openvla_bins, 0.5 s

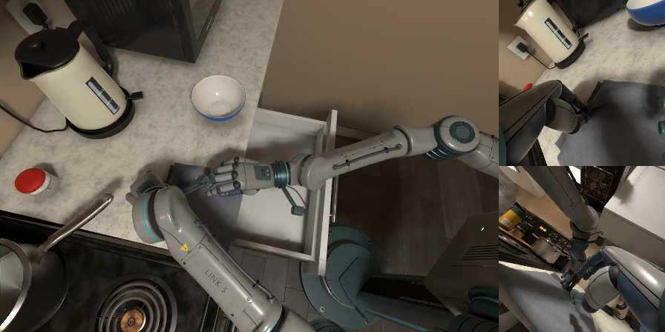R -75 60 530, -84 32 44, -53 -26 -81, 30, tips 15 25 122, 21 70 123, 4 70 123, -12 71 119, -28 73 108. L -211 72 563, -4 38 92, 74 63 -22, 0, tips 16 -48 121, 21 -61 122, 4 -45 122, -13 -49 119, -28 -51 106. Camera 1480, 5 -39 -92

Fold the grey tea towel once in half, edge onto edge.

128 128 128 128 128 128 82 128 128 128 128 128 128 128 128 128 128 128 128 128 128 128 130 124 115 128 128 128 0 128 128 128 128 128 128 128 128 128 128 128 128 128 128 128
